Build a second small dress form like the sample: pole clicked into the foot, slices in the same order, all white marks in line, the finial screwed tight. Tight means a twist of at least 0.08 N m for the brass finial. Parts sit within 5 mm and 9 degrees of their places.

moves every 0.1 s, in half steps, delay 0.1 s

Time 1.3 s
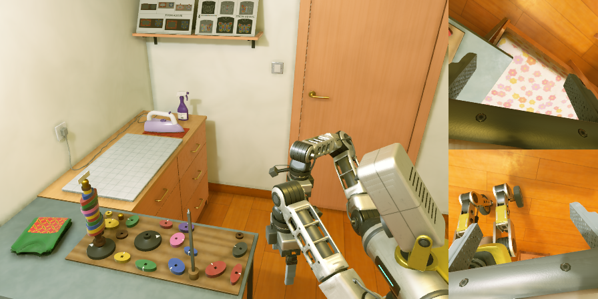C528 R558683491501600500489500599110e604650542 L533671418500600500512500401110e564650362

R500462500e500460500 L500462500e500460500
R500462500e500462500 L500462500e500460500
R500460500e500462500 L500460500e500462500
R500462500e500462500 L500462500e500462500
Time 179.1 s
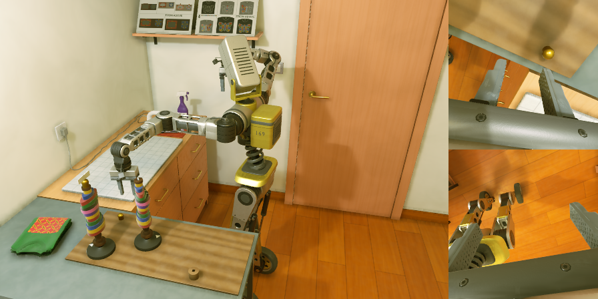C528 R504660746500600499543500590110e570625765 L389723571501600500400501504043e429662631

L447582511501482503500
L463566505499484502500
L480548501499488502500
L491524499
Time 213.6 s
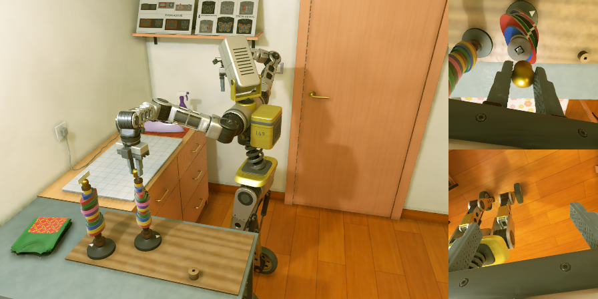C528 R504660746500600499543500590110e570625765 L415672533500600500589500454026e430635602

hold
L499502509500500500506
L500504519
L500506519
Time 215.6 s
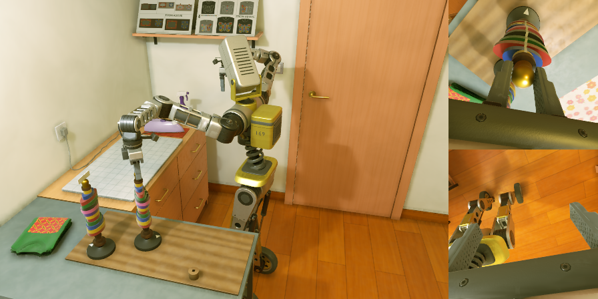C528 R504660746500600499543500590110e570625765 L415677537500600500523500403027e431634607

L500504500500614500500
L501504498500614500500
L500504500500612500500
L500504500500612500500
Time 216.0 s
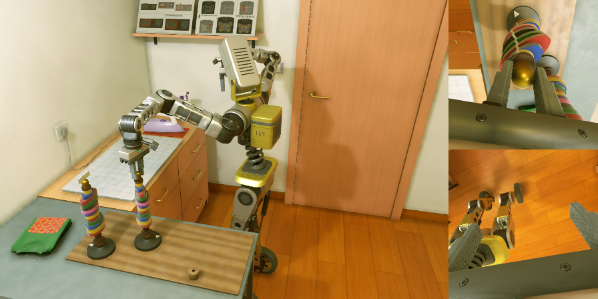C528 R504660746500600499543500590110e570625765 L415677537499600500442500418027e434627606

L498504499500614500500e519468493
L498504499498614499500
L501504498498612499500
L500504500500612500500
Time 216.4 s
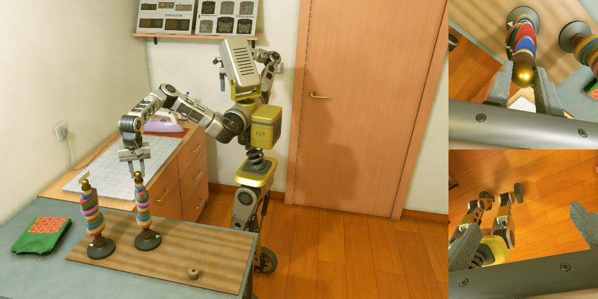C528 R504660746500600499543500590110e570625765 L415677537500600500401500489027e437621605

L500504500500612500500e526466486
L500504500500614500500
L501504498500614500500
L498504499501612498500
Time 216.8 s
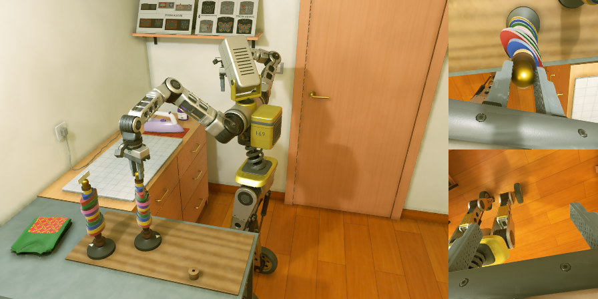C528 R504660746500600499543500590110e570625765 L415677537499600500426500567027e443614603

L498504499501612498500
L498504499500614500500e534468474
L500504500500614500500
L500504500500612500500
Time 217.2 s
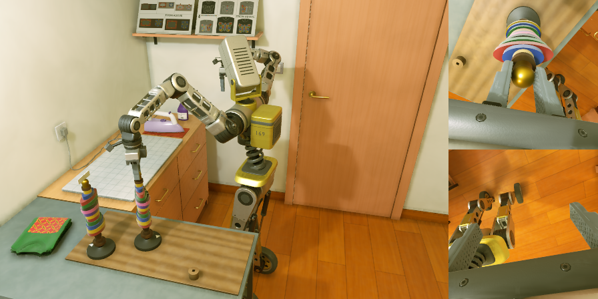C528 R504660746500600499543500590110e570625765 L414677537500600500501500600027e449608598

L500504500500610500500
L500504500500612500500
L501504498500612500500
L500504500500612500500e523492477
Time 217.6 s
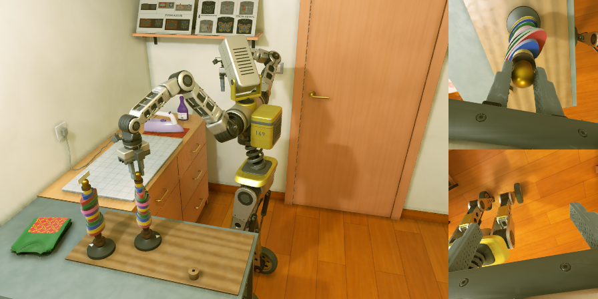C528 R504660746500600499543500590110e570625766 L414677537500600500575500566027e456603593

L500504500500612500500e510498488
L498502499500604500500
L498502499500566500500
hold
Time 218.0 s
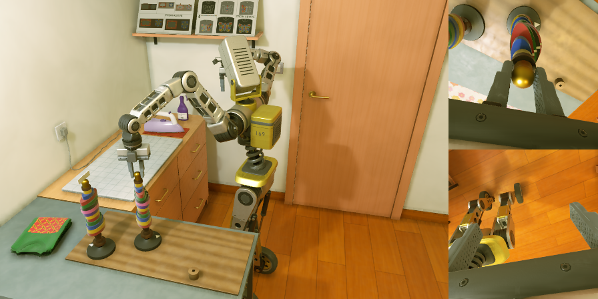C528 R504660746500600499543500590110e570625765 L414677537500600500600500495027e460601588

L500502500500504500500
hold
hold
L500504500500500500514
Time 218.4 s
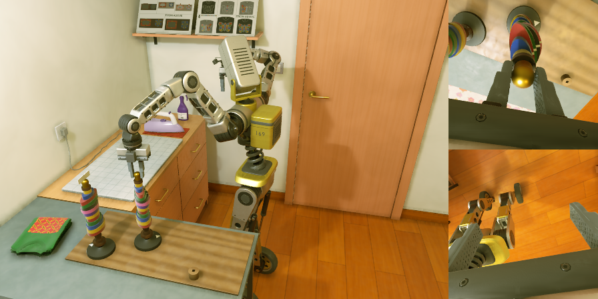C528 R504660746500600499543500590110e570625765 L414677537500600500600500490027e461601587

L500504500500498500506
hold
L500500500500500500496
hold
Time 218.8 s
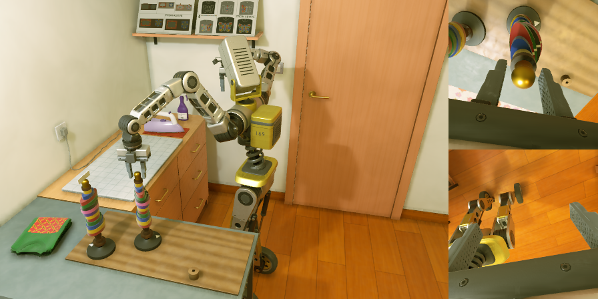C528 R504660746500600499543500590110e570625765 L414678537500600500600500491041e461601587

hold
L500498500500492500496
L500498500500454500500
L500500500500412500500
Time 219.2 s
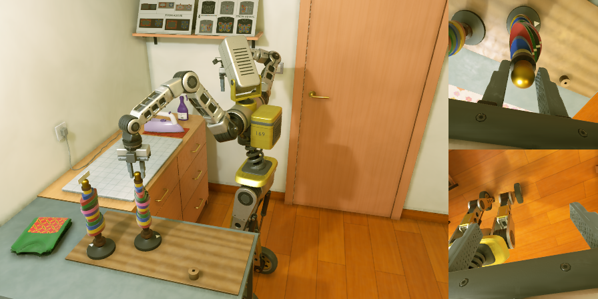C528 R504660746500600499543500590110e570625765 L414678537500600500600500497033e461601588

L500500500500394500500
L500500500502392501500
L500500500502390501500
L500500500500390500500
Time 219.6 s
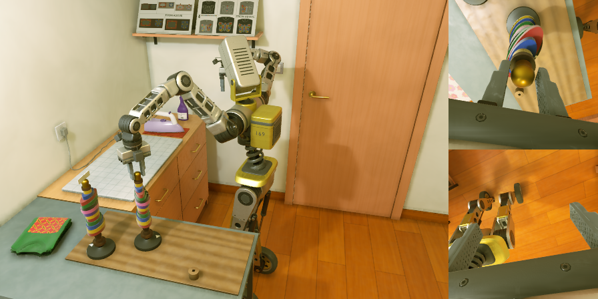C528 R504660746500600499543500590110e570625765 L414678537499600500572500569033e454604594

L498500499500390500500
L500500500500390500500
L500500500500392500500
L500500500500392500500
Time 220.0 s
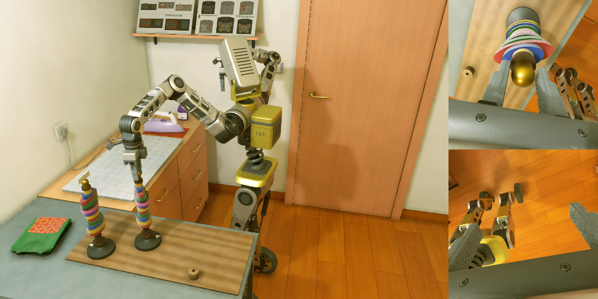C528 R504660746500600499543500590110e570625765 L414678537500600500498500600033e447610600

L500500500500390500500
L500500500500390500500e476526511
L500500500500390500500
L500500500502390501500
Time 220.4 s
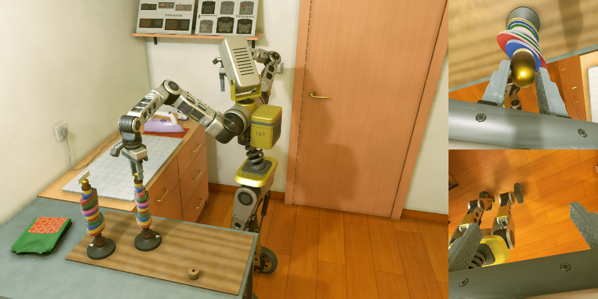C528 R504660746500600499543500590110e570625765 L414677537500600500425500566033e441617604

L500500500500390500500
L501500498501390498500
L500500500500392500500
L500500500500392500500
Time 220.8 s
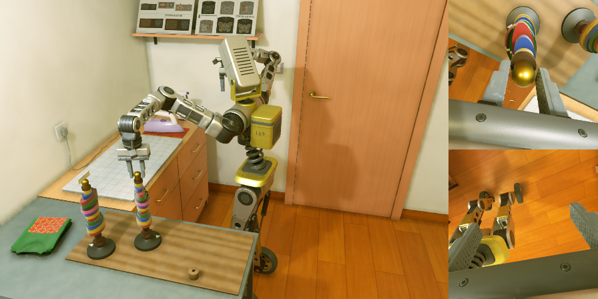C528 R504660746500600499543500590110e570625765 L414677537500600500401500489033e436624606

L500500500502390501500e488522500
L500500500502390501500
L500500500500390500500
L500500500501390498500
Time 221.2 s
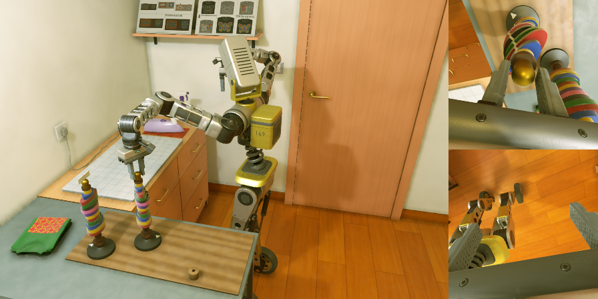C528 R504660746500600499543500590110e570625765 L414677537499600500441500419033e433629606

L500500500500390500500
L500500500500398500496
L500500500502436501500
L500500500500478500496
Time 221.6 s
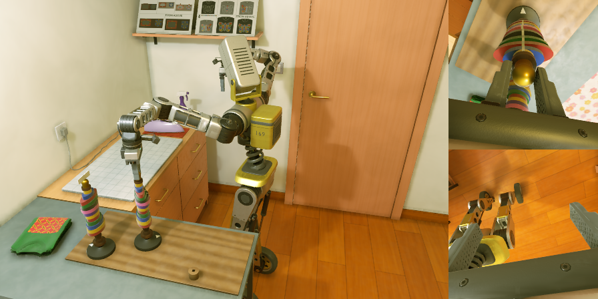C528 R504660746500600499543500590110e570625765 L414677537500600500513500401029e430635606

hold
L500500500500508500500
L500500500500548500500
L500500500500592500496e511474502
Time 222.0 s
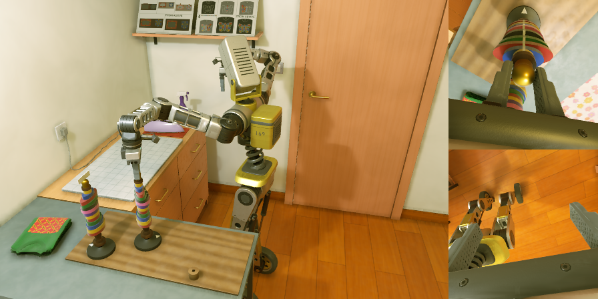C528 R504660746500600499543500590110e570625765 L414677537500600500511500401027e430635606

L500500500500612500500
L500500500500616500500
L500500500500616500500
L500502500500614500500
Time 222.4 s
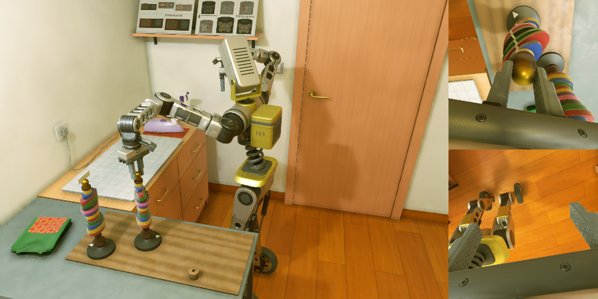C528 R504660746500600499543500590110e570625765 L414677537500600500433500425027e432630606

L500502500500614500500
L500502500500616500500e518468498
L500502500500616500500
L500502500499616502500
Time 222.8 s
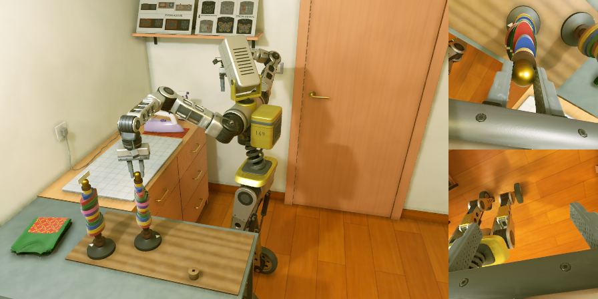C528 R504660746500600499543500590110e570625765 L414677537500600500400500503027e435624606

L500502500499616502500
L500502500500614500500
L500502500500614500500e529466485
L499502497500616500500
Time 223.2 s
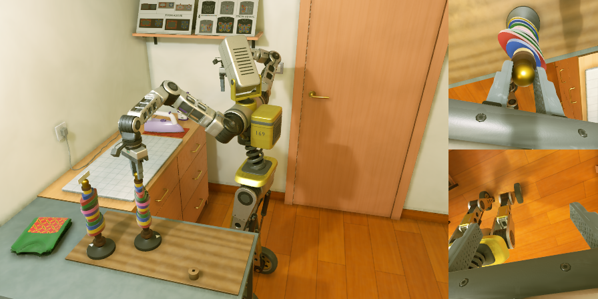C528 R504660746500600499543500590110e570625766 L414677537500600500437500578027e440617604

L501502498500616500500
L500502500500614500500
L500502500500614500500
L500502500500616500500
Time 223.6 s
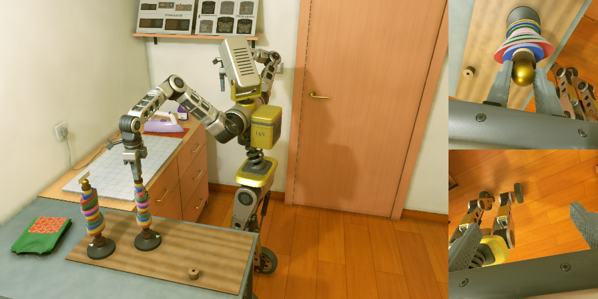C528 R504660746500600499543500590110e570625765 L414677537500600500519500598027e446610601

L500502500500616500500
L500504500500614500500
L500504500500614500500e539474463
L498504499500614500500
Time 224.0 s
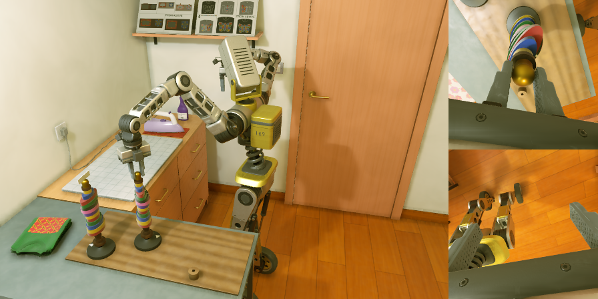C528 R504660746500600499543500590110e570625765 L414677537500600500588500548027e453605595

L499504497500616500500
L500504500500608500500
L500504500500566500500
L500504500501522498500
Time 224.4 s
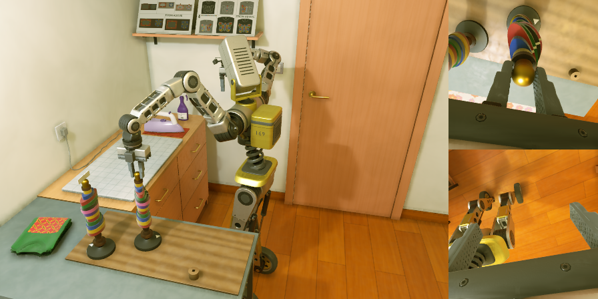C528 R504660746500600499543500590110e570625765 L414677537499600500595500470027e462601587

hold
hold
hold
L501504498500498500514
L500504500500498500506
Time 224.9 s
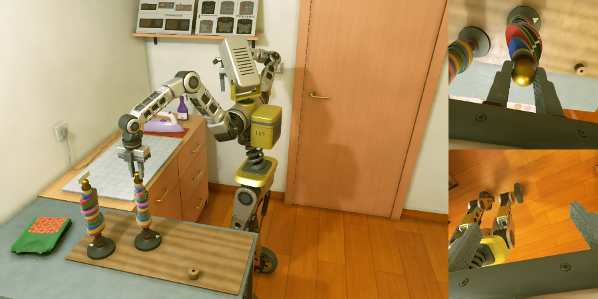C528 R504660746500600499543500590110e570625765 L414677537500600500594500466027e462600586

hold
L500500500
L500498500500492500500
L501498498500452500500
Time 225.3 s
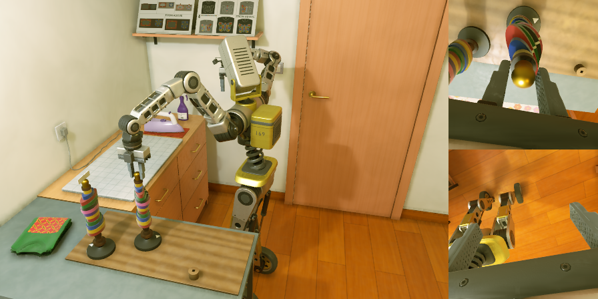C528 R504660746500600499543500590110e570625765 L414678537500600500594500467033e462600586

L500500500500408500500
L500500500500388500500
L500500500500386500500
L500498500502386501500
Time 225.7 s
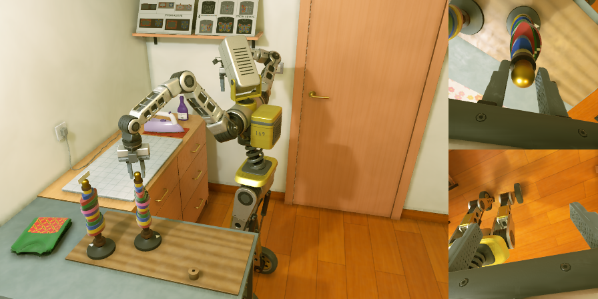C528 R504660746500600499543500590110e570625765 L414678537500600500597500523033e457603592

L500498500502386501500
L500500500500386500500
L500500500500386500500
L500500500500386500500
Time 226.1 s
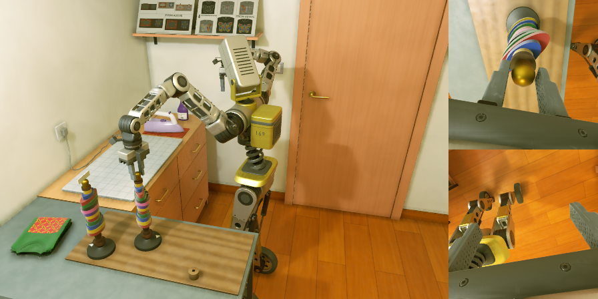C528 R504660746500600499543500590110e570625765 L414678537500600500546500589033e449608598

L500500500500386500500e472528517
L500500500500386500500
L500500500500384500500
L500500500500384500500
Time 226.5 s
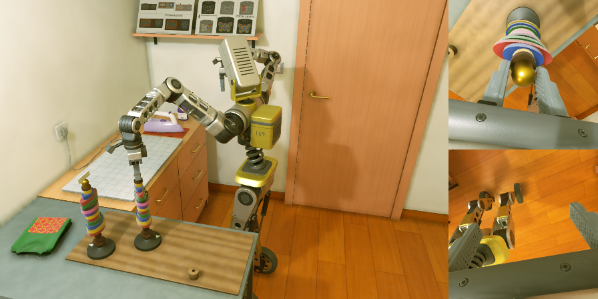C528 R504660746500600499543500590110e570625765 L414677537499600500462500592033e443614603

L500500500500386500500
L500500500500386500500
L500500500503386499500e483526503
L500500500502386501500
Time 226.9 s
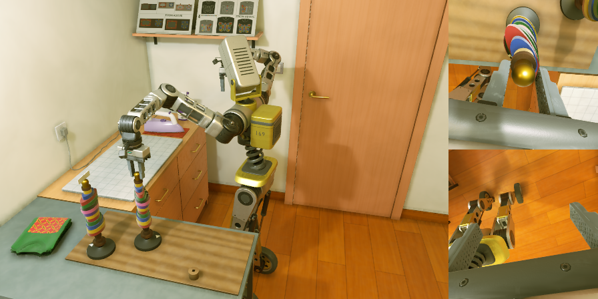C528 R504660746500600499543500590110e570625765 L414677537500600500405500530033e437622606

L500500500500386500500
L500500500501386498500
L500500500501384498500
L501500498500384500500
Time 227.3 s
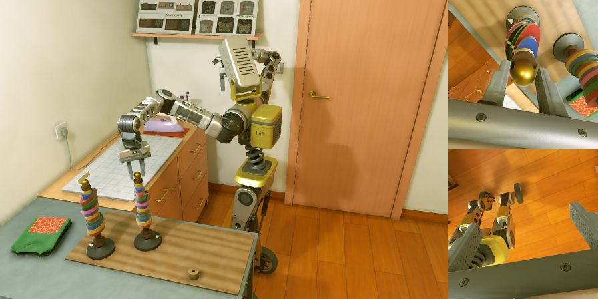C528 R504660746500600499543500590110e570625765 L414677537500600500415500448033e433628606

L501500498500386500500
L502500501500386500500e491518499
L500500500500394500496
L500500500500432500500
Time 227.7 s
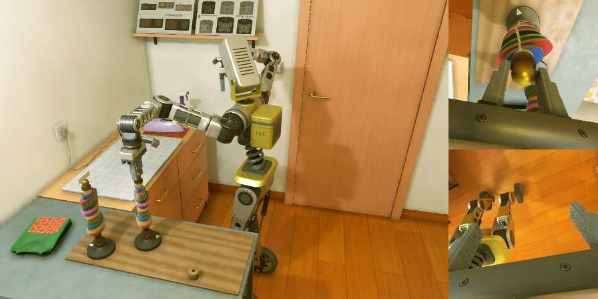C528 R504660746500600499543500590110e570625765 L414677537500600500485500401033e431634606

hold
L500500500500496500496
hold
L500500500500502500496
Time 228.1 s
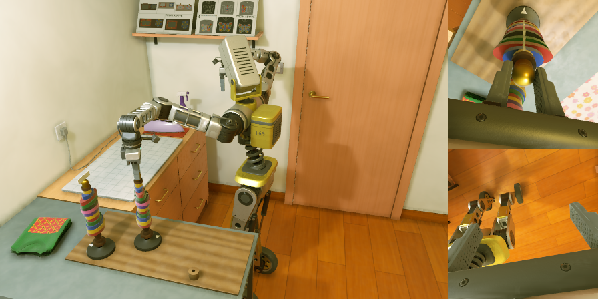C528 R504660746500600499543500590110e570625766 L414677537500600500515500401027e430635606

L500500500500510500500
L500500500500548500500
L500500500500592500500
L500500500500612500500
